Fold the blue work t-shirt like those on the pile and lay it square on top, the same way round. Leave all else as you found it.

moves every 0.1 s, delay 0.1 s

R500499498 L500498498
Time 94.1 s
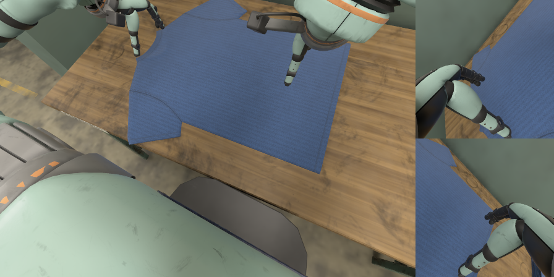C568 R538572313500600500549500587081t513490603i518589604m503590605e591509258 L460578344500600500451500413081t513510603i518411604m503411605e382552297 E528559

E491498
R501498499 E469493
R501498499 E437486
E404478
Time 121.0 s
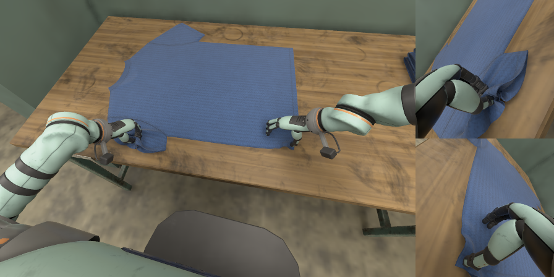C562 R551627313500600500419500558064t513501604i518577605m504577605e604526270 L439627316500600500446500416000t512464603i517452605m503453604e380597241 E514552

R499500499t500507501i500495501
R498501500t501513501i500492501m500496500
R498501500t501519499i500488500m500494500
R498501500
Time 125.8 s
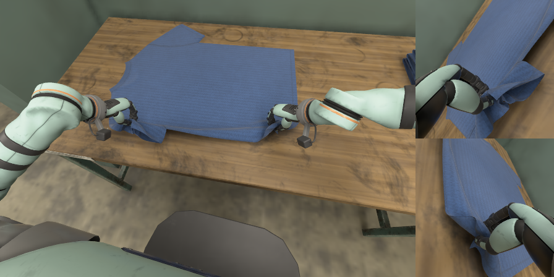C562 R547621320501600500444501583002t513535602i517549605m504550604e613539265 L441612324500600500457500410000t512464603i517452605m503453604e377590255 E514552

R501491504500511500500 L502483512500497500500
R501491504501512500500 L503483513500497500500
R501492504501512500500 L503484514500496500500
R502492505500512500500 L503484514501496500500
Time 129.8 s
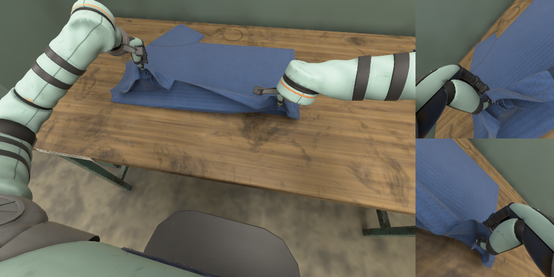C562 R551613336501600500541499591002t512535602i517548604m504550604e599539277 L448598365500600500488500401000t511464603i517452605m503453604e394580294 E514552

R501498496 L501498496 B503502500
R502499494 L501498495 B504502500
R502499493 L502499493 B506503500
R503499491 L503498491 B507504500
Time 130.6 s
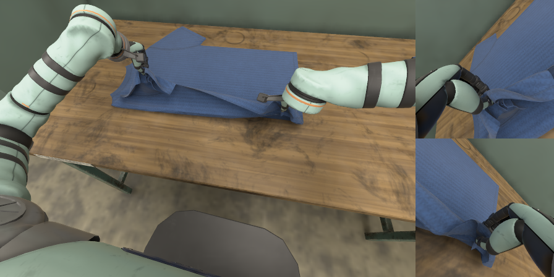C562 R553613330501600501541499591002t512535602i517548604m504551604e602538274 L450598359500600500488500401000t511464603i517452605m503453604e392580292 E514552

R505499486 L505499486 B513507500
R505499485 L504499485 B513507500
R505498484 L505498484 B513508500
R505498484 L505497483 B514508500
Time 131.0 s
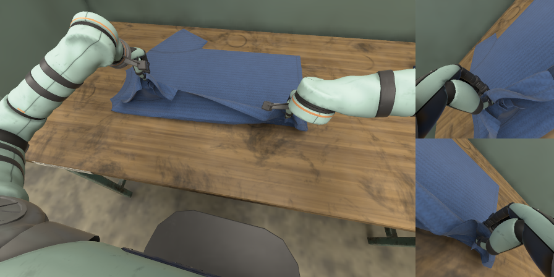C562 R555613324501600500541499591002t512535602i517548604m504551604e605537271 L452598352500600500488500401000t511464603i517452605m503453604e391580290 E514552

R505499484 L504498484 B514508500
R505499485 L505499485 B514508500
R505498485 L505498485 B513508500
R505498485 L505498486 B513507500
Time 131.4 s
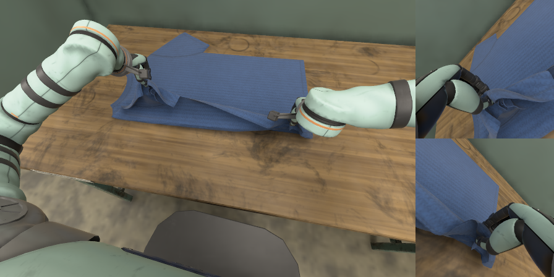C562 R556613318501600501541499591002t512535602i517548604m504551604e608536268 L454598346500600500488500401000t511464603i517452605m503453604e389579288 E514552

R504499486 L504498486 B512507500
R504499488 L504498487 B511507501
R504499488 L504498488 B510506500
R503498489 L503498489 B509505500
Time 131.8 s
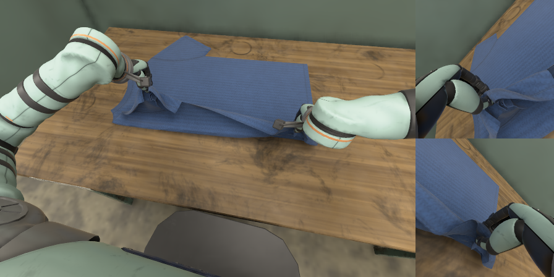C562 R558613312501600500541499591002t512535602i517548604m504551604e611535266 L455598340500600500488500401000t511464603i517452605m503453604e387578288 E514552

R504499491 L503498491 B508504500
R503499492 L503498492 B506503500
R502499494 L502498494 B504503500
R501498495 L501498495 B503502500
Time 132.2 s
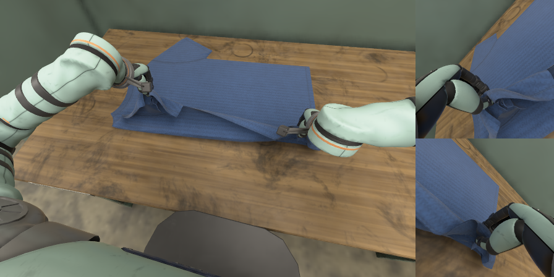C562 R559613309501600500541499591002t512535602i517548604m504551604e612535264 L456598337500600500488500401000t511464603i517452605m503453604e387577288 E514552

hold
hold
hold
hold
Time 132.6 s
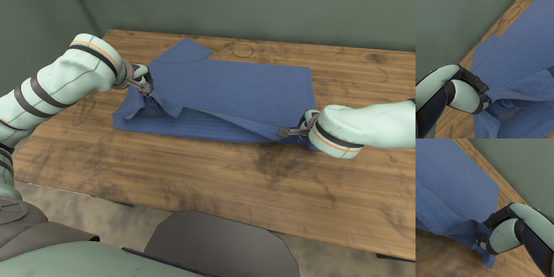C562 R559613308501600500541499591002t512535602i517548604m504551604e612535264 L456598337500600500488500401000t511464603i517452605m503453604e387577288 E514552

hold
hold
R500499500498501501500 L500499501499500500500
R500500500497502501500 L501500502497500500500
R501500501496502501500 L502502504496499501500
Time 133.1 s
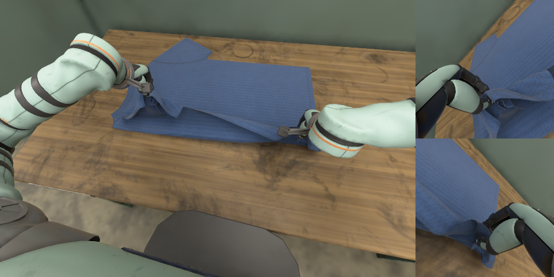C562 R559613309500600498542502591002t511535602i517548604m504551604e612535265 L456598337500600498488498401000t511464603i517452605m503453604e387577289 E514552

R501500502495503501500 L502502505495499501500
R501501502494503501500 L501502506495499501500
R501502502493504501500 L501504506494499501500
R500501502492504501500 L502505507493499501500
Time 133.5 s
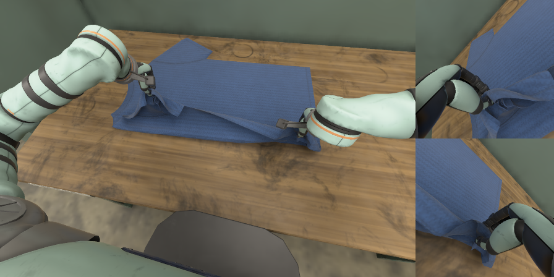C562 R559614309498600491545508589002t511535602i517548604m504551604e611535265 L457600339498600492489492401000t511464603i517452605m503453604e389576291 E514552

R500501503491504501500 L502505508492499502500
R501502503491505501500 L502506509492498502500
R501503503490505501500 L502507510491498502500
R501503504489505500500 L502507509490499502500
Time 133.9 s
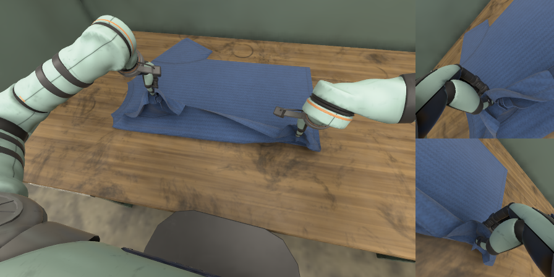C562 R559616311495597476552523582002t511535602i517548604m504550604e608536268 L458604343496597478492477403000t511464603i517452605m503453604e395575297 E514552

R500503504489505500500 L502508509490499502500
R501504504489506500500 L502509510491498502500
R501504503489506499500 L502509510491498503500
R501504504489505499500 L503510509490499503500
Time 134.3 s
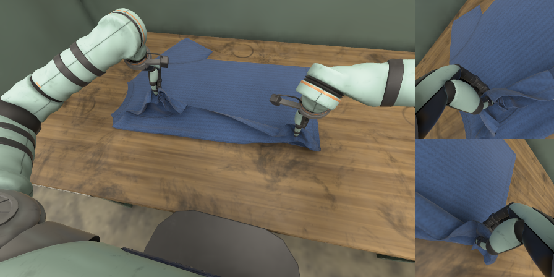C562 R559617312492592462558535574002t511535602i517548604m504550604e605537271 L458607347493593464495464407000t511464603i517453605m503453604e399575301 E514552

R501504504488505499500 L503511508490499503500
R500504503488505499500 L502511508490498503500
R500504503489505499500 L502510508491498502500e520504510
R500504503490505499500 L502510508491499502500e520505509
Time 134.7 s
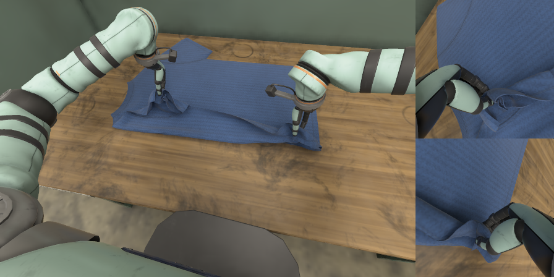C562 R560620313490584447563547561002t511535602i517548604m504550604e599539276 L459613351490586449499449414000t511464603i517453605m503453604e406574306 E514552

R500504502490504499500 L501510507491499503500e520503509
R501504502490503498500t503511496 L502510506492499503500
R501504502491503498500 L502509505493499502500
R500503501495503498500 L501508504496499502500
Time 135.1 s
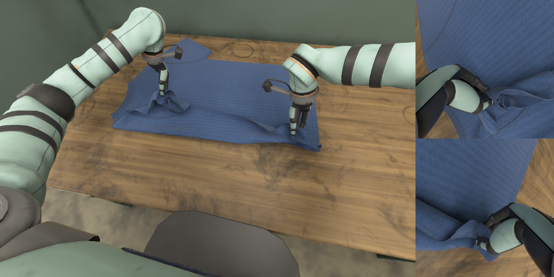C562 R559622315487573433568556547002t511534602i517548604m504550604e591542281 L460618354488576436503436423000t511464603i517453605m503453604e416575310 E514552

R500502500498503497500 L501507503
R501502500499503497500 L501506502500499501500
R501502500 L501505502
R500501500500501499500 L501504502
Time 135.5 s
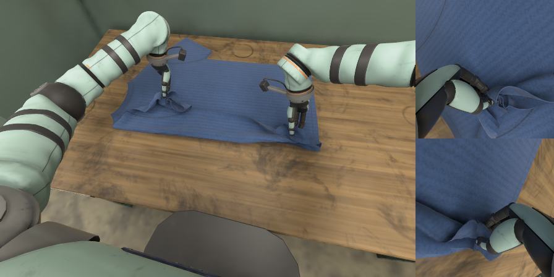C562 R560623316486571431572555542002t511534603i517548604m504551604e589543282 L460622356487574434505434425000t511464603i517453605m503453604e419576310 E514552

R500500500500502499500 L501503501501500501500
R500500499500501499500
L500498499501500500500
hold
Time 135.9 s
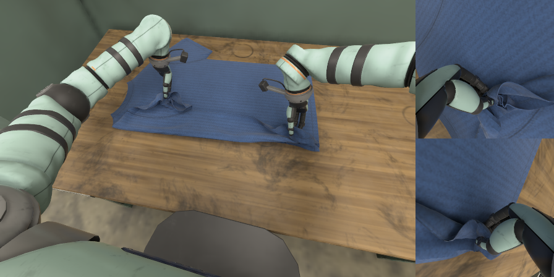C562 R559624316486571431574554541002t511534603i517548604m504551604e588544283 L461624357487574434506434425000t511464603i517453605m503453604e420577311 E514552

R501498499 L500498498
hold
hold
hold
R500499497
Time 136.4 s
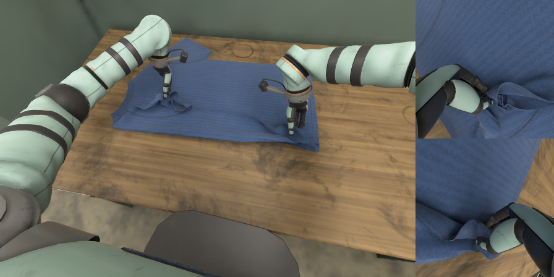C562 R560624316486571431574554541002t511534603i517548604m504551604e588544283 L460624357487574435506435425000t511464603i517453605m503453604e420577310 E514552

R500499495 L500499499
R499499494 L500499500
R499500493 L501499500
R500500494
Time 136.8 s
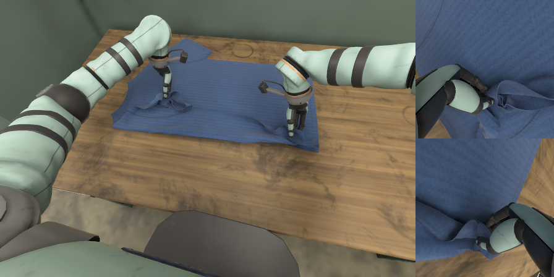C562 R559625314486571431574554541002t511534603i517548604m504551604e589544282 L461624357487574435506435425000t511464603i517453605m503453604e420578311 E514552

R500499495
L500498499
hold
hold
hold
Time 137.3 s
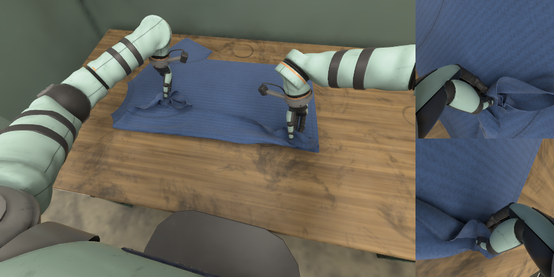C562 R559625313486571431574554541002t511534603i517548604m504551604e590544282 L461624358487574435506435425000t511464603i517453605m503453604e420578311 E514552

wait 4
R500498499501500500500 L500497499501500500500
R501497499502500500500t503507498i500495499m500498500 L500496499502500500500t504480490i500515494m500506498
R501496499503500499500t502497500i500502500m500501500 L500496499503500499500t502497498i501503498m500498500
R500496499503500499500t502492502i500505501m500502501 L501496499503500499500t501506501i501498500m500497501
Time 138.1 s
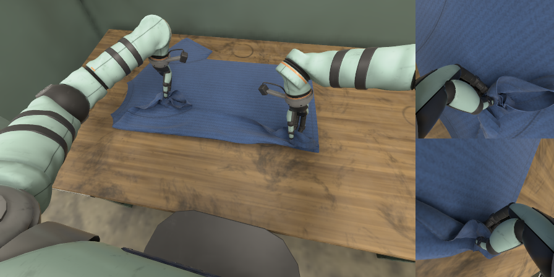C562 R559624313486572432574553542003t511534603i518548604m504551605e590543282 L461624358487576436506436423000t512464603i517453605m503453604e420578310 E514552

R500496499503500500500t502486502i500510501m500507501 L500496499503500500500t501514501i501491500m500491501
R500496499503500500500t501491502i500506501m500503501 L500496499503500500500t501510502i500494501m500496501
R500496499503500499500t500491500i500508500m500507500 L500496499503500499500t501511501i500491501m500493501
R501496499503500499500t500498500i500501500m500501500 L500496499503500499500t500504500i500497500m500498500
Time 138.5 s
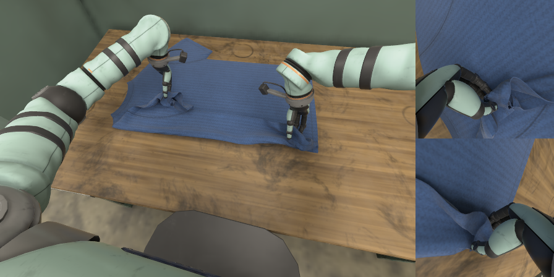C562 R559623313487576436574550545021t513523605i518556605m503556606e591542281 L461623358488579440505440420017t513475605i518446605m503446605e417578309 E514552

R501497500503500500500t500494500i500506500m500506500 L501496499503500500500t500507500i500493500m500493500
R500497500503500500500t500498500i500501500m500501500 L501496499503500500500t500501500i500499500m500498500
R500496499503500499500t500493500i500507500m500507500 L500496499503500499500t500506500i500494500m500493500
R500496499503500499500t500499500i500501500m500501500 L500496500503500499500t500502500i500498500m500498500
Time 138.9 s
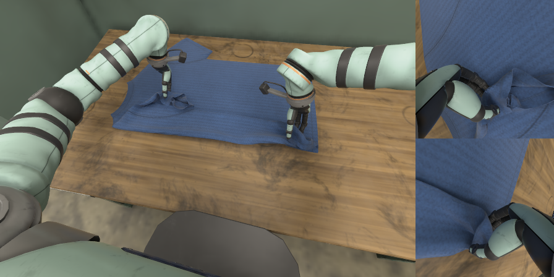C562 R559622314488578439575548546028t513519605i518560605m503560606e592541281 L461622358488582443504443418026t513480604i518441605m503441605e416578309 E514552

R501497501504500500500t500494500i500506500m500506500 L501496502503500499500t500507500i500493500m500493500
R502497504504500500500t500498500i500501500m500501500 L501497504504500500500t500502500i500498500m500498500
R502497506504500499500t500495500i500505500m500505500 L501497505504500500500t500506500i500494500m500494500
R502496507505500499500t500499500i500501500m500501500 L502495506505500499500t500502500i500499500m500499500
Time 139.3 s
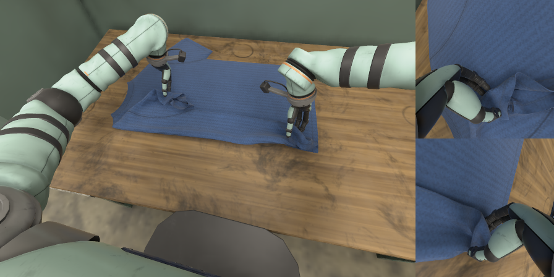C562 R560622316489582444575544549038t513514605i518564605m503564606e593540280 L461621361489585448504448414036t513485604i518436605m503436605e416578309 E514552

R502494507505500499500t500495500i500505500m500505500 L502494507506500499500t500506500i500495500m500495500
R502493507506500499500t500498500i500502500m500502500 L502493508506500499500t500502500i500499500m500499500
R502492508507500499500t500495500i500505500m500505500 L502491508506500499500t500505500i500495500m500495500
R502491508507500499500t500498500i500501500m500502500 L502490507507500499500t500502500i500498500m500498500
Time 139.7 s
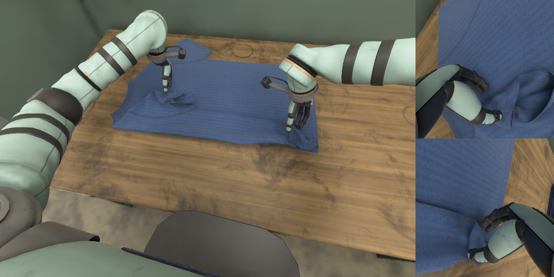C562 R560620320490586451576539552044t513511605i518568605m503568606e593539280 L462619364491589455503455411044t512489604i518433605m503433605e416578309 E514552

R501489508507500499500t500495500i500504500m500504500 L501489507507500499500t500505500i500495500m500495500
R501488507507500499500t500498500i500502500m500502500 L501488507507500498500t500502500i500498500m500498500
R502487506507500498500t500496500i500504500m500504500 L502486507507500498500t500505500i500496500m500496500
R502485506507500498500m500502500 L502484506507499499500t500502500i500498500m500498500
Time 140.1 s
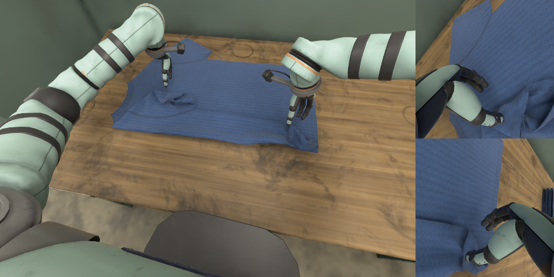C562 R561616324492591460577531556051t512507605i518571605m503571606e594536279 L463615368493593464502464407051t512492605i518429605m503429605e415577309 E514552

R502483506506500499500t500496500i500504500m500504500 L501483505507500499500t500504500i500496500m500496500
R501483504506500499500 L501482504506500499500i500498500m500498500
R501482504506500499500t500497500i500503500m500503500 L501482503506500499500t500504500i500497500m500497500
R501483503505500499500t500497500i500503500m500503500 L501483503505500499500i500498500e502499501
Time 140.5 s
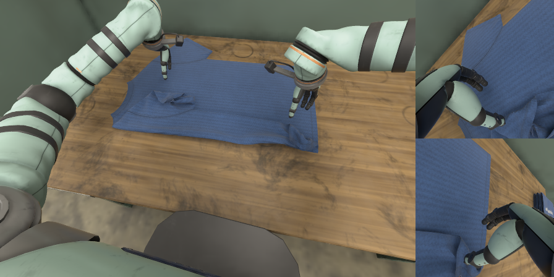C562 R562608327494595470577523559059t512504605i518575605m503576606e595530277 L463607372495597475502475403059t512496605i518425605m503425605e413575309 E514552

R501485502504500499500 L501484502504500499500i500497500m501497500
R501487502503500500500 L501487501504500500500
R501492500502500500500 L501492501i500499500
L501496500
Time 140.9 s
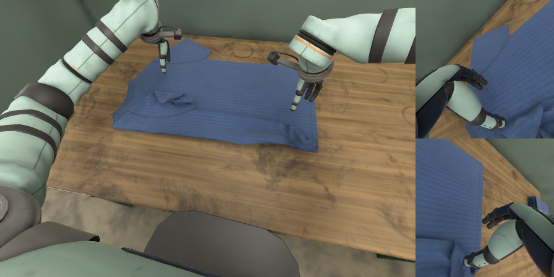C562 R562603329495597475577520560064t512501605i518578605m503578606e596527276 L464603373496598480502480402063t512498605i518422605m504422605e413574309 E514552

R500498499
L500498498
hold
hold
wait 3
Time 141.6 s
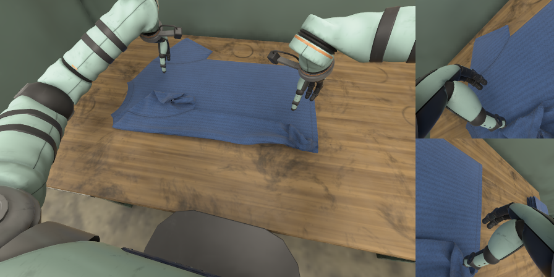C562 R562603329495597475577520560064t512501605i518578605m503578606e596527276 L464603373496598480502480402063t512498605i518422605m504422605e413574309 E514552

R499498497501500499500t500498500i500501500m500501500 L500498496502500500500t500501500i500499500
R499498494503501498500t500497500i500503500m500503500 L499498492504500499500t500503500i500498500m500498500
R499499492505501496500 L499498489507501499500
R499499491507501495500t500497500i500503500m500503500e501502500 L498499486509501500500t500503500i500498500m500497500
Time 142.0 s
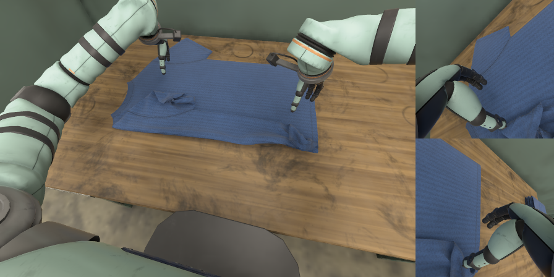C562 R562603327498598479579514560068t512499605i518580605m503580606e595526276 L463603371496599486501486401067t512501605i518421605m504421605e410576307 E514552

R499500490508501495500i500502500e499501501 L498499484511501499500t500502500i500497500m500497500
R499501489509501494500t500497500i500503500m500503500e496499502 L498500483512501499500t501503500i500497500m500497500
R499501489511502492500t500497500i500503500m500503500 L498501482513502499500t501503500i500496500m500497500
R499502489512502492500t500497500i500503500m500504500 L499501482515502499500m500497500
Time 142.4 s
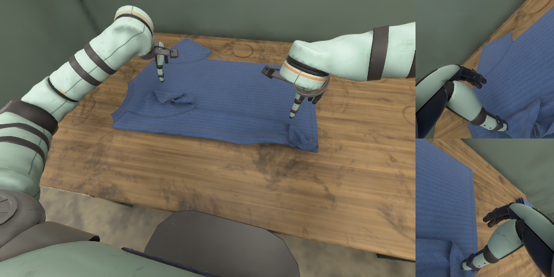C562 R561604323508599493580498559075t512495605i518583605m503583606e594525277 L462603365498600505499505400074t513504605i518417605m504418605e401580300 E514552

R499504489512502492500t501497500i500503500m500504500e484494507 L499503482516502499500t500504500i500497500m500496500
R500505490512502491500t501497499i500503499e478492509 L499504483516502499500
R500505492511502491500t500496499i500503499m500504499e474493510 L500506485515502499500t500504499i500497499m500496500
R500506493511502492500t500497499e472495510 L501506487514502499500
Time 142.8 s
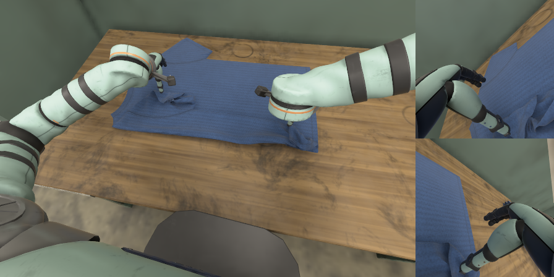C562 R562606320520598508580479556081t513493604i518586605m503586606e589523279 L462605359500597526496526403081t513507604i518414605m504414605e396584293 E514552

R501510494508501493500t500497499i500502499e473499510 L501509489512501499500t500503499i500497499m500497500
R502514495505501495500m500502500e477503509 L502513491508501499500
R502521496503501498500t500499500 L502521493504501500500
R502523498 L502525496
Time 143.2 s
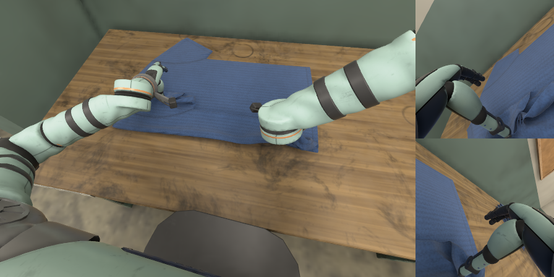C562 R562613319529594519579466551081t513489603i518589604m503590605e577524285 L462612355503591541495541409081t513510603i518411604m504411606e392590285 E514552

R502522498 L502524497
R501515498 L502517498
R503507498 L501509500
R505502498 L501501503
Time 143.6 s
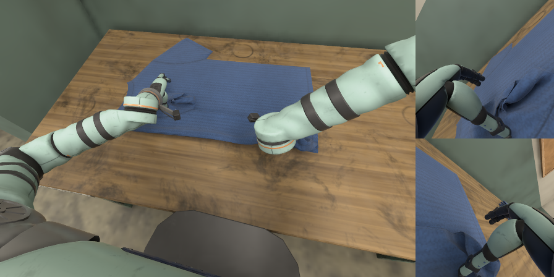C562 R563621318529594519579466551081t513489603i518589604m503590605e575530286 L463620355502591541495541409081t513511603i518411604m504411606e393593282 E514552

R506500499 L501498506
R507499499 L501498507
R507499499 L501499508
R508499499 L501499509
